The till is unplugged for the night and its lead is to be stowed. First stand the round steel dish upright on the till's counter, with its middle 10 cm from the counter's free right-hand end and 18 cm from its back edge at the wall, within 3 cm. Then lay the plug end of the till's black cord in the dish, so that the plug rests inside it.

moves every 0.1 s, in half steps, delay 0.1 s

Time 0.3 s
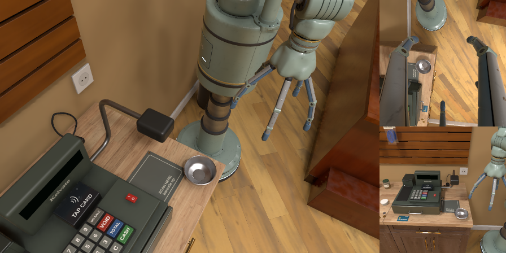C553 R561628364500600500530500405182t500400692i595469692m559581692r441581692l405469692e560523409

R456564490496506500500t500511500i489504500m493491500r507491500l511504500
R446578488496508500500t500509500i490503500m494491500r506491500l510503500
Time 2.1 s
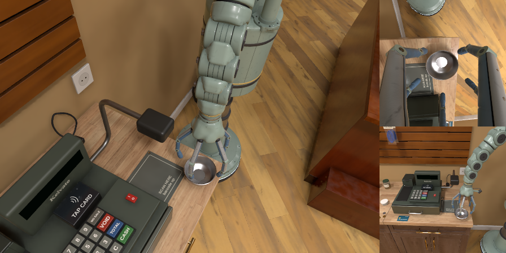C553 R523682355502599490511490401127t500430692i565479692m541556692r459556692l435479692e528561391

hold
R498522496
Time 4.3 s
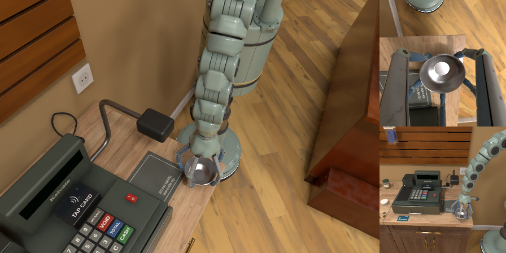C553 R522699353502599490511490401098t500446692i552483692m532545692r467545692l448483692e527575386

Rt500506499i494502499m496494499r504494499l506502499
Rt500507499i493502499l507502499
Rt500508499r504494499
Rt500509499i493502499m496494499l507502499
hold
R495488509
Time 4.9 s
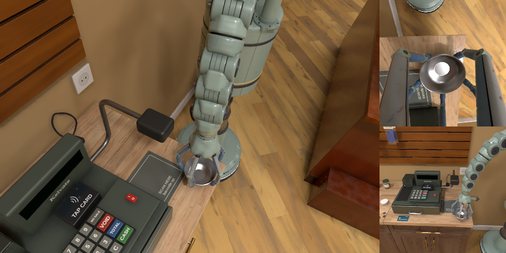C553 R522699353502599490511490401096t500447692i551483691m532544691r468545692l449484691e527575386

R486470526
R471460551500502500500
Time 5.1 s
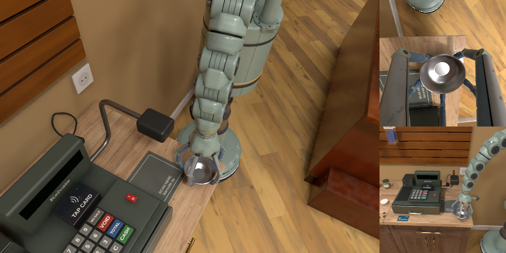C553 R522698353502599490511490401096t500447692i551483691m532544691r468545692l449484691e527574386

R458466575502504499500
R445474585502504499500
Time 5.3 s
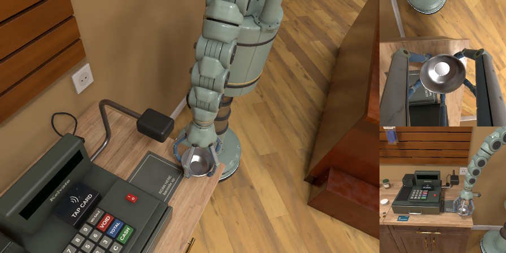C553 R518693360502599489511489401096t500447692i551483691m532544691r468545692l449484691e524569390

R437482591502504499500
R429484588503506501500
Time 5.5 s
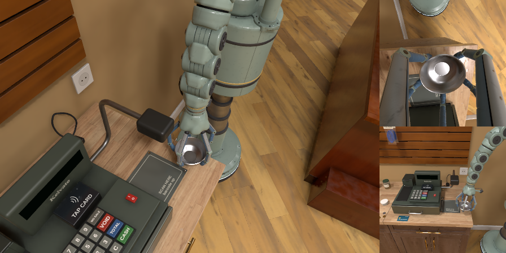C553 R512691369502599488509488401096t500447692i551483691m532544691r468545692l449484691e518565396

R422488583
R418492580503504501500
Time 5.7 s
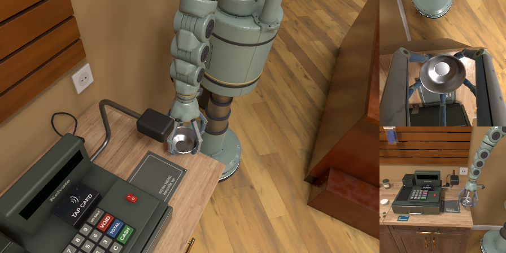C553 R505689378501599488507488401096t500447692i551483691m532544691r468545692l449484691e511562402

R413494574502504499500
R410498571504506498500
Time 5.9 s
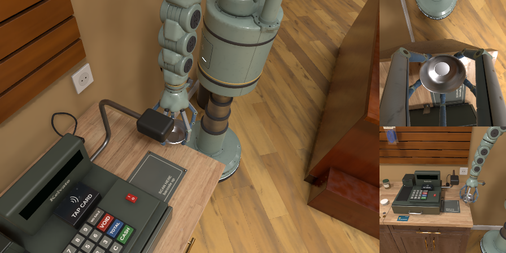C553 R496688386501599488506488401096t500447692i551483691m532544691r468545692l449484691e503560409

R407500566504506500500
R404502558
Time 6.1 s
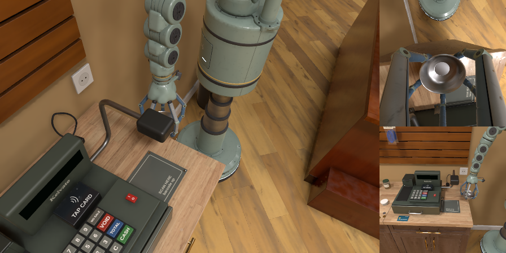C553 R487688393502599489504489401096t500447692i551483691m532544691r468545692l449484691e494560416

R399504549501504502500
R398508532501506502500
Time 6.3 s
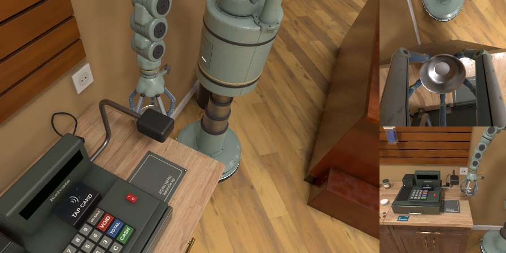C553 R477688399502599489503489401096t500447692i551483691m532544691r468545692l449484691e486561422

R402512517
R411516498502504504500
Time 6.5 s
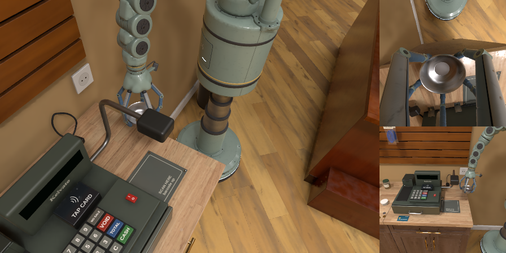C553 R469689402502599489501489401096t500447692i551483691m532544691r468545692l449484691e479563428

R426520484502504504500
R439516469
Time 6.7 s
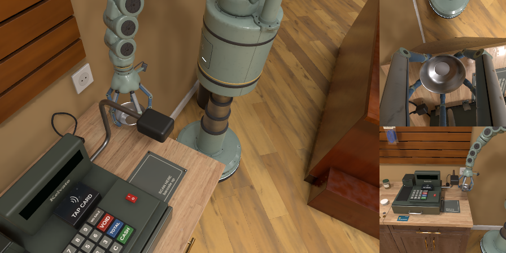C553 R457691402502599489499489401096t500447692i551483691m532544691r468545692l449484691e474566430

R456516463
R468514464499502503500
